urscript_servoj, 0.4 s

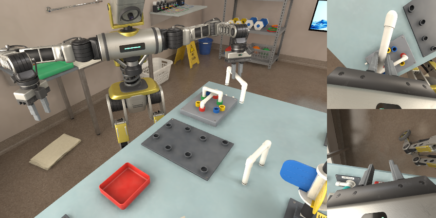R joints 89 96 -77 123 -83 101 -30, 299 -406 232, 0 0 -100, -85 53 0, 44. L joints 93 114 -83 123 95 -89 0, 266 470 221, 17 -3 -98, -17 -99 0, 19. Torso joints 415. Base. Camera 1100 -132 690, -80 21 -55, 29 96 -4
servoj([1.5589, 1.6700, -1.3406, 2.1450, -1.4512, 1.7569, -0.5231]) # right
rq_move(154) # right
servoj([1.6293, 1.9907, -1.4421, 2.1488, 1.6504, -1.5603, -0.0040]) # left
rq_move(212) # left
set_torso([0.415])
set_base([0.000, 0.000, 0.0000])

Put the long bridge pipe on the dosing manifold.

servoj([1.5575, 1.6617, -1.3395, 2.1439, -1.4513, 1.7567, -0.5163]) # right
servoj([1.6106, 1.8705, -1.4379, 2.1224, 1.6480, -1.5399, 0.0247]) # left
rq_move(255) # left
set_base([0.000, 0.000, 0.0700])
